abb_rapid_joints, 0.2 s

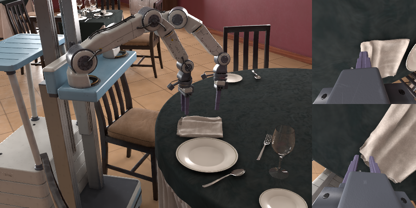R joints -40 62 89 3 28 1, 646 130 48, -1 3 -100, 59 -81 -3, 28. L joints 6 69 72 23 46 -10, 800 174 57, -4 -29 -96, 24 -93 27, 0. Torso joints 766. Camera 914 -1396 839, -24 87 -44, 97 25 -4
T_ROB_R: MoveAbsJ [-40.0,62.0,88.9,3.5,28.3,0.7], vmax, fine, tool0;
T_ROB_R: g_MoveTo 28.0;
T_ROB_L: MoveAbsJ [6.5,68.9,71.6,23.4,46.1,-9.9], vmax, fine, tool0;
T_ROB_L: g_MoveTo 0.0;
Set_torso [765.8];

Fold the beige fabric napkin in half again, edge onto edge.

T_ROB_R: MoveAbsJ [-39.4,62.4,87.9,3.5,29.1,12.0], vmax, fine, tool0;
